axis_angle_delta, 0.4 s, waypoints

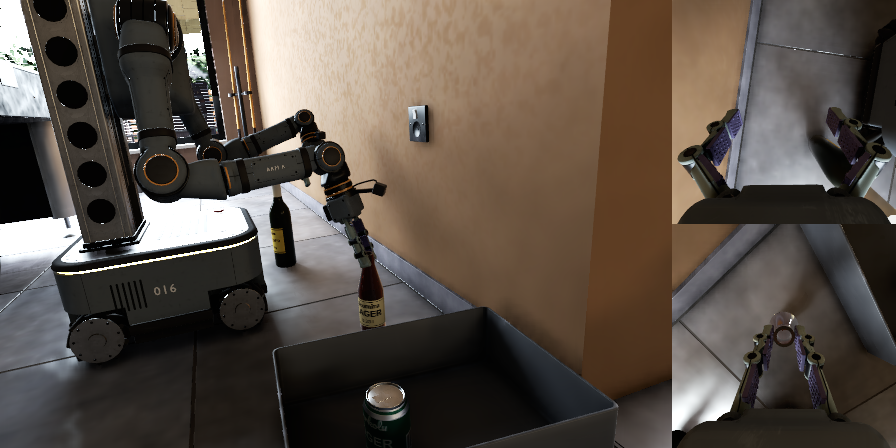R 438 -353 199, 25 -20 -95, -64 -77 0, 27. L 490 125 291, 8 -49 -87, -99 -17 0, 106. Camera 145 -1145 508, 27 93 -26, 95 -30 -9

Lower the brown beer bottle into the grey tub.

right position: 0.1 0.0 3.8; rotation: -0.65 -0.75 0.06 0.1; gripper: 1.2
left position: 0.0 0.0 0.0; rotation: -0.88 -0.48 0.00 0.1
